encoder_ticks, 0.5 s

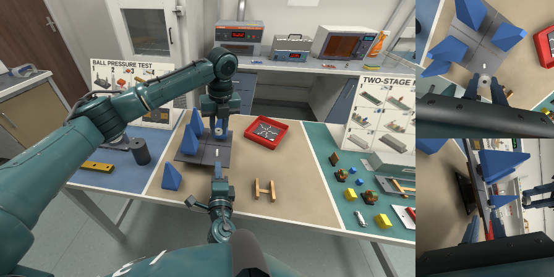R joints 9 7 -59 99 -69 -50 -11, 463 47 57, 98 18 -5, 5 0 100, 26. L joints 80 15 -69 76 75 -105 77, 528 59 173, 1 0 -100, 34 -94 0, 26. Torso joints 401. Base. Camera 111 15 515, 73 14 -67, 18 -98 0
2146,2127,1375,3171,1263,1474,1920,26,2953,2220,1267,2911,2899,856,2923,26,401,0,0,2048

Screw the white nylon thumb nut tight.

2111,2191,1342,3263,1253,1432,1918,26,2954,2220,1267,2911,2899,856,2923,22,400,0,0,2048
